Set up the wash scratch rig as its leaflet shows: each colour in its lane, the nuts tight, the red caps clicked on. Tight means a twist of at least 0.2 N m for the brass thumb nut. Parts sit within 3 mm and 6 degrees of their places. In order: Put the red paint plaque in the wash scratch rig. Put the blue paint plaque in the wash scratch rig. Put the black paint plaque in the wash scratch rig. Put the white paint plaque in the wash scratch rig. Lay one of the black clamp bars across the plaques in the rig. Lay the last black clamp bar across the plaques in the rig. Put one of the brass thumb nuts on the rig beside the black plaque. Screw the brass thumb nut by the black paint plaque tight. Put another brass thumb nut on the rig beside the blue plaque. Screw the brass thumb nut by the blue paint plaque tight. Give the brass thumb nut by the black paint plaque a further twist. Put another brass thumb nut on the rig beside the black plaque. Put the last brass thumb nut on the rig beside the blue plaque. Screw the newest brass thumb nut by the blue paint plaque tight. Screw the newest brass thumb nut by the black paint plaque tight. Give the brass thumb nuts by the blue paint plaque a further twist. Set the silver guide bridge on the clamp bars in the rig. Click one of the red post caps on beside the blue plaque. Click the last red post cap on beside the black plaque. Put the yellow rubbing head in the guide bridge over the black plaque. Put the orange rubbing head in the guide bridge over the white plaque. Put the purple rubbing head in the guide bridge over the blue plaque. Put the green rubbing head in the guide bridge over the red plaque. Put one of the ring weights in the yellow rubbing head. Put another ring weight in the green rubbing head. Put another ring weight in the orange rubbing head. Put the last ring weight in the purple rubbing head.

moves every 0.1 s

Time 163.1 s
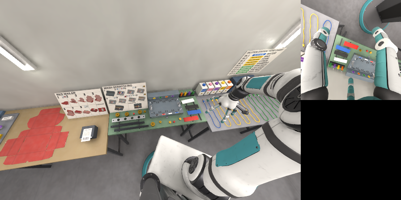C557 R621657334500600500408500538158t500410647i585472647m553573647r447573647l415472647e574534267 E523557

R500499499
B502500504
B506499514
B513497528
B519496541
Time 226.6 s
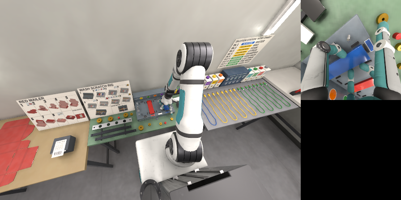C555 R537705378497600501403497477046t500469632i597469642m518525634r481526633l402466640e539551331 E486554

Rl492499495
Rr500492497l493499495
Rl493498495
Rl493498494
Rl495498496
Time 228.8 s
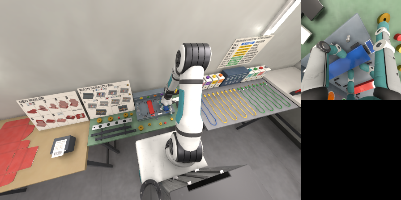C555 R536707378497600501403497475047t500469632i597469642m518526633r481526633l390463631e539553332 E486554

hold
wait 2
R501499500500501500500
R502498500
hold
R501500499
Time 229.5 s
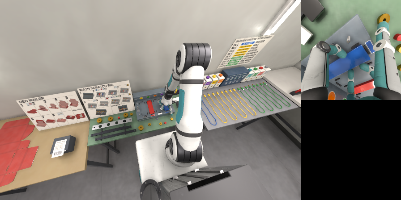C555 R537707378497600501403498476047t500469633i597469642m518526633r481526633l390463631e539553332 E486554

hold
R501500500
R501501500
hold
R501501500
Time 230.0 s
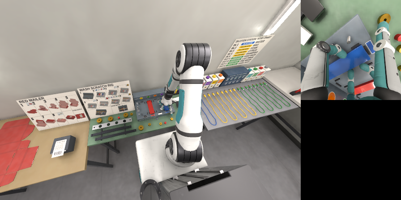C555 R537707378497600501403498476047t500470632i597469642m518526634r481526633l390463631e539553332 E486554

R501499499
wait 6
R500500499
hold
hold
R500501499
hold
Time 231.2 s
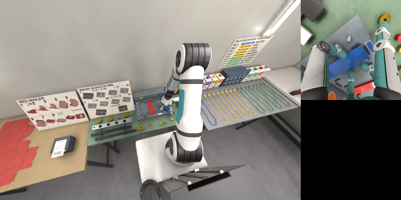C555 R537707378497600501403498476047t500470632i597469642m518526634r481526633l390463631e539553332 E486554

R500500499
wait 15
R500499499
hold
R500500499
hold
hold
hold
hold
hold
hold
hold
hold
hold
hold
hold
hold
hold
hold
R500499499
hold
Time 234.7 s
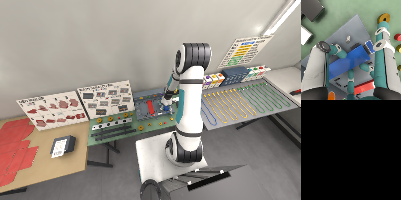C555 R536707378497600501403498476047t500469632i597469642m518526634r481526633l390463631e539553332 E486554

R500500499
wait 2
Rt500505498i501500499m500497499r500496499
Rt500501500i501500500m500499500r500499500
R500499500t500499501m500501501r500500501
R500498500m501501502r499501502
R501497500t500499501m501501502r499502502
R501496500t500499502m501501502r499502503
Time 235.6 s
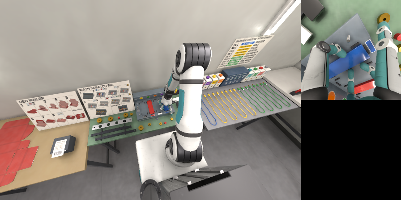C555 R536706378497600501403498476049t500469633i598469642m519527635r481527635l390463631e539552332 E486554

R501494500500499500500t500498502i506498496m501501501l499500499
R501492499i510496492r499501501l498500499
R500489498t500498501i509497493m501501500l498500498
R499485498
R500482498l499500499
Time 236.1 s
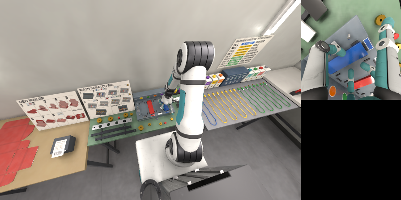C555 R536701378497600501403498475053t500466635i604466637m520528636r480528636l390464632e539549328 E486554

R501481498t500499501
R501482499t500499501i509497492l497500498
R501485500l496499496
R501491500l497500497
Ri504499496l498500498
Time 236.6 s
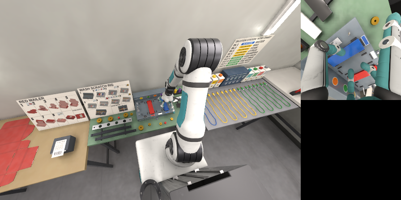C555 R536693378497600501403498475054t500465637i611464631m521529636r479528636l388463630e539545322 E486554

Ri502499498
hold
R501498499500501500500t500501499
R505493499500503500500t500503498i500500499m499498499r501498499l502500502
R509488499500506499500t500501499i500500499m499499499r501499499l500499500
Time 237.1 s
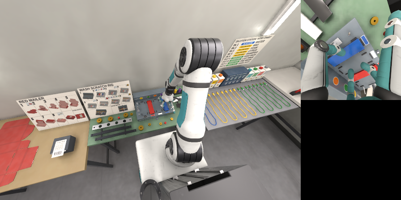C555 R537692378498600501403498477053t500466636i612464630m520528636r480528636l387464629e540544321 E486554

R514485501499509498500t500502499i499500500m499498499r501499499l501500501
R518485503499512498500t500499500i502499498m500500499r500500499l500500499
R520490504500515499500i502499498
R520495503500517500500l499500499
R522498503500518500500i504499496
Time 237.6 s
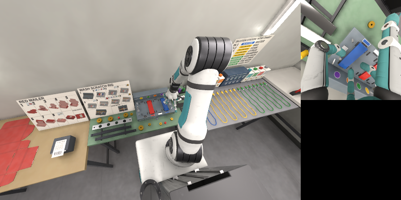C555 R546687380500600500400500502052t500466635i609464633m520527635r480527635l388463629e543542318 E486554

R523498504500517500500
R524499505500517500500
R523500505500518499500
R523500506500517499500
R522500506500517500500
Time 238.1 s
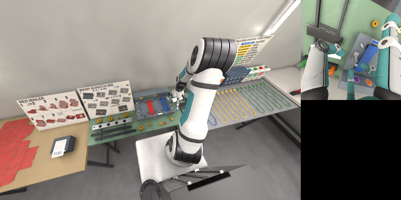C555 R557686382500600500405500531052t500466635i609465633m520527635r480527635l387463629e548544320 E486554

R522500505500517500500
R522500504500517500500
R523500505500518500500
R523500506500518500500
R523499505500517499500
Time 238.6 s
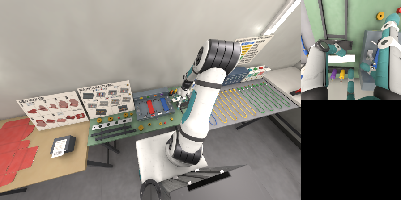C555 R571687386499600500422500563052t500466635i609465633m520528635r480527635l387463629e554547323 E486554

R523499504500517499500
R522499504500517500500
R522500503500517500500
R520501504501517500500
R518504504500518500500
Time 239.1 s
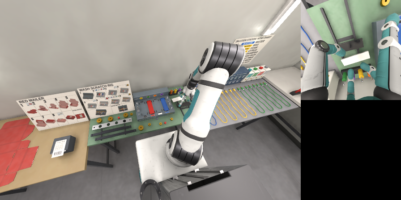C555 R582687389499600500447500585052t500466635i609465633m520528635r480527635l387463629e559549325 E486554

R519511506500517499500
R519521507500516499500
R515533506500515500500
R511540503501513500500
R505537501
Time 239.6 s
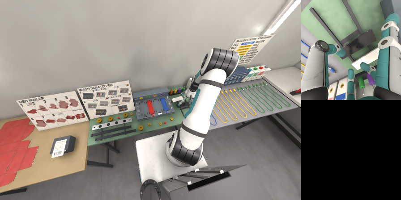C555 R591701392499600499474500597052t500466635i609465633m520528635r480527635l387463629e566560333 E486554

R501528500501502499500
R500520500
R500513499500500500500
R500506499
R500501499
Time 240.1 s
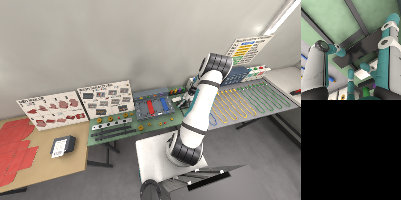C555 R592712393500600500476500597052t500466635i609465633m520528635r480527635l387463629e568566338 E486554

hold
hold
R500500499
R500502498
R500503497500501500500
R500503497
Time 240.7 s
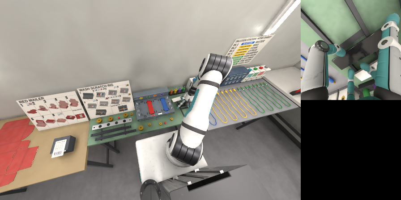C555 R592713392500600500476500597052t500466635i609465633m520528635r480527635l387463629e568567339 E486554

R500504498
R500504499
R500504500
R499505499
R499504499
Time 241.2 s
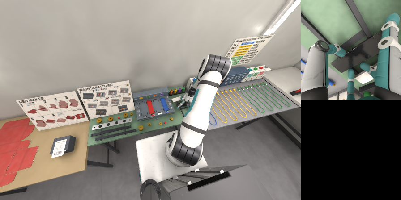C555 R592715392500600500477500597052t500466635i609465633m520528635r480527635l387463629e569569340 E486554

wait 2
Rt500502498m499498498r501499499
Rt500503498i503499497m499498499l501500501
R499500499t500506497i501500499m497496498r503496498l505501504
R500500499t500508497i497501502m496495498r504494497l506502505
R500500499t500506497i495502504l506502505
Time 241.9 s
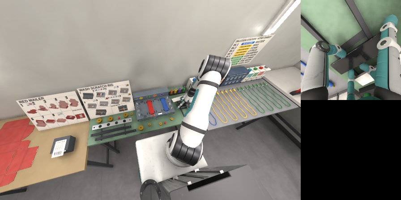C555 R592717392500600500477500597047t500469634i606466635m518526633r482526633l391465632e569569340 E486554

R500501498i495502504l506502505
R499501498i497501502m498496498r502496498l506502505
Rt500503498i498500501m500497499r501497499l506502504
R500502499t500502500m501498500r500498500l506502504
R500503499t500501500i503499498m502498500r500499500l506502504
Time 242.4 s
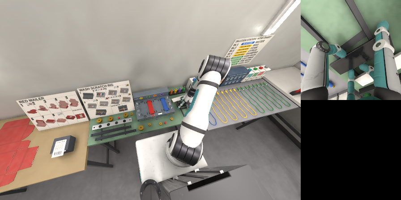C555 R592717392500600500477500597047t500468633i597467641m517526633r482525632l400467639e569569340 E486554

R500499499t500501500i506499496m502499500r499500501
Ri508499494m502499500l499500500
Ri507499495r498500501l496499498
Ri506499495l495499497
Rl496499497
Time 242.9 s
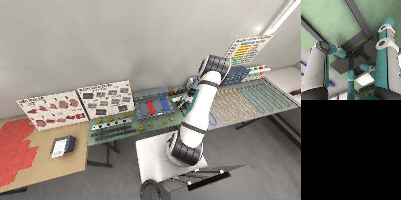C555 R592717392500600500477500597048t500468634i604466637m518526633r482526633l398467638e569569340 E486554

hold
Rt500502499l498499498
Rt500505498m499496499r500497500l500500499
Rt500508496i502499499m498493497r502495499l504501503
Ri499500500m497493496r502494498l506502504
R500500499t500509495i498500501m497492495r503493497l506502504
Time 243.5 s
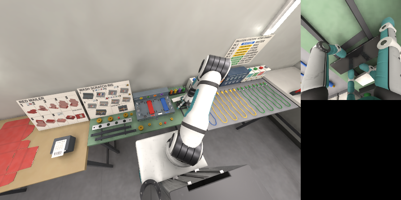C555 R592717392500600500477500597046t500468634i603466637m518525633r482525633l400468639e569569340 E486554

Rt500509494i496501503l507502504
Ri494502504l507502504
Rl506502504
R500498499i497501502l506502503
Ri497502502r502494498
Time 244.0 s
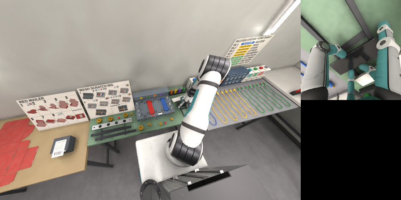C555 R592717392500600500477500597045t500469632i598467641m517525632r483524632l409471644e569569340 E486554

R501497499
R500495499
R499492499
R499489499t500508496i497501502m499492496
R500488499
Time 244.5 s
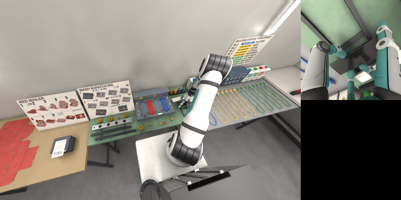C555 R592713392500600500477500597045t500469632i596468642m517525632r483524632l411471645e569567339 E486554

R500487499
R500489499
R500493500i500501500m499491496r501494498
hold
R500498499
Ri499502501
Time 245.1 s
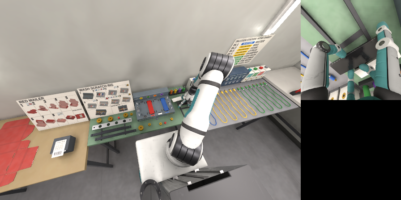C555 R592710392500600500477500597045t500469633i596468642m517525632r482524632l411471645e568565337 E486554

hold
hold
R499493499500501500500
R498486499
R498479499500501500500
R498475499500502500500
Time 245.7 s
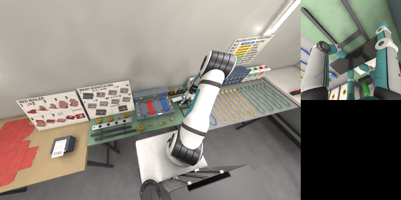C555 R591705392500600500478500598045t500469633i596468642m517525632r482524632l411471645e567561335 E486554

R498469498500503500500
R498466496500503500500
R494468495500505500500i499501500m500491496
R489474495500507500500
R479483494500509500500
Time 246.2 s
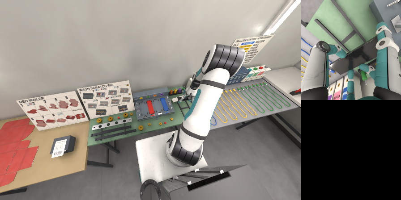C555 R589689391500600500486500599045t500469633i595468642m517525632r482524632l411471645e562552326 E486554

R472492493500512500500i496502502m500491495
R467497491500514500500
R466499490500514501500i495503503
R466499489500513501500
R466500490500513500500
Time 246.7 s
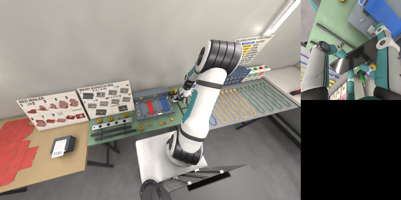C555 R572687386500600500511500599045t500469633i592469644m518525632r482524632l411471645e554546322 E486554

R466500491500514500500
R466499491500514501500
R467499490500513501500
R467499490500513501500
R466498491500513501500
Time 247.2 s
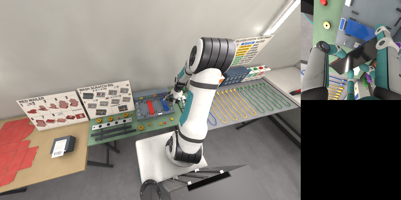C555 R553687381500600500536500593045t500469633i592469644m518525632r482524632l411471645e546543320 E486554

R466498492500514500500
R466497491500514500500
R466497490500513501500
R468499489500513501500t500509495m501490496r501495498
R470500490500514501500
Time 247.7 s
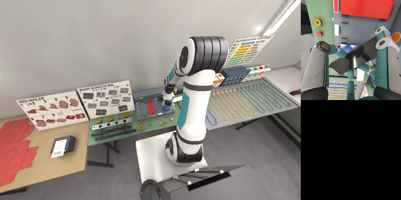C555 R535686376500600500559500581045t500469633i592469644m518525632r482524632l411471645e538541316 E486554

R469500490500514501500
R468499490500513500500
R468498491500513500500
R467498491500513501500
R467498492500514501500
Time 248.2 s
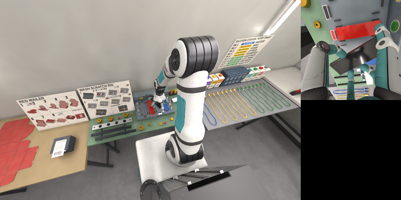C555 R517686371501600500578500563045t500469633i592469644m518525632r482524632l411471645e530541314 E486554

R467498492500514501500
R467499492500513501500
R467501492500513501500
R468501493500514500500
R469501494500514500500
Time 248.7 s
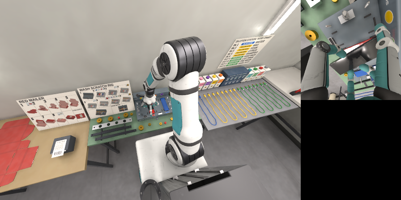C555 R498687368501600500591499541045t500469633i592469644m518525632r482524632l411471645e522541313 E486554

R473505496500513501500
R478511499500512501500
R485521500500508501500
R492529499
R498527499
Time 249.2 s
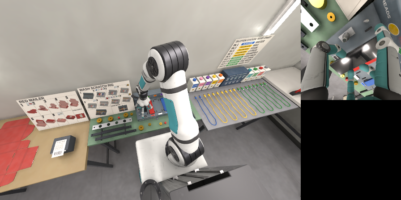C555 R487696367500600499597500524045t500469633i592469644m518525632r482524632l411471645e514547319 E486554

R502521499
R503514499
R502509499
R501504499
hold
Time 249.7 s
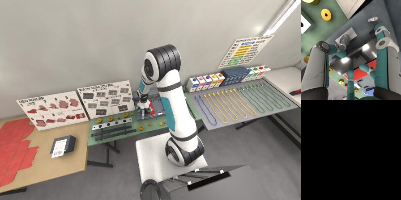C555 R488704366500600500597500525045t500469633i592469644m518525632r482524632l411471645e512552324 E486554

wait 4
R502499500
hold
hold
hold
Ri507498496m501494498l493498496
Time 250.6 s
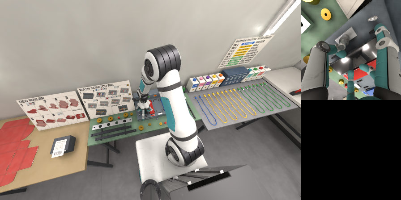C555 R488704367500600500597500525045t500469633i592469644m518525632r482524632l411471645e512552324 E486554

hold
Ri507498496l492497496
Ri507498495r500495499l493497496
Ri507498495l493498495
Ri507498495
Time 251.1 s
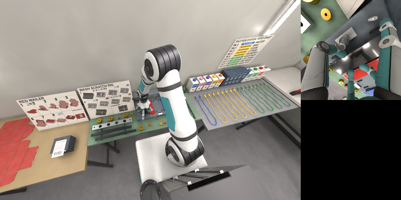C555 R488704367500600500597500525046t500469633i602465637m518525632r482525633l400467639e512552324 E486554

Ri507498495l495498496
Ri506499496r500494498l493498495
hold
hold
hold
R501500499
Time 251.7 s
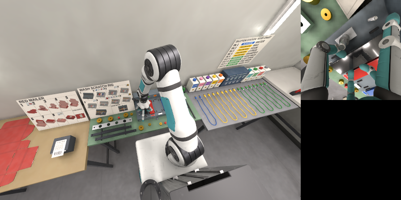C555 R488704367500600500597500525046t500469633i609464632m518525632r482525633l393465633e512552324 E486554

R501502498
R501502498
R500502498
R500502498
hold
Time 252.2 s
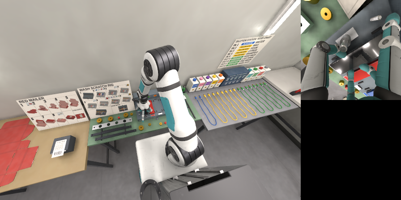C555 R488705366500600500597500525046t500469633i609464632m518525632r482525633l393465633e511553324 E486554

R500501499
R500502499
R500502499
R500502499
R501502499
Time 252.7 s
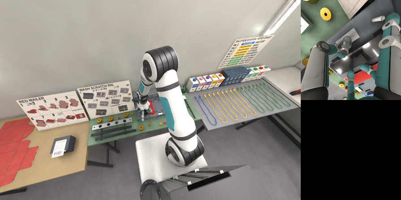C555 R487707366500600500597500525046t500469633i609464632m518525632r482525633l393465633e510553325 E486554

R501502499
R501502500
R501502500i502499498r500496499l496498496
R501499500
Ri502499498
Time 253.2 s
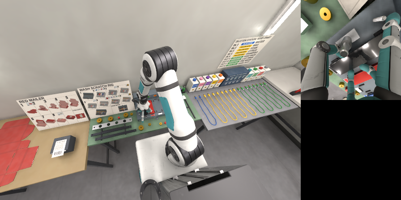C555 R487707366500600500597500525046t500469632i610464632m518525632r483525632l390464631e510554326 E486554

R501499499i502499498
hold
Ri502499498
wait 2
R502499500
R503498500
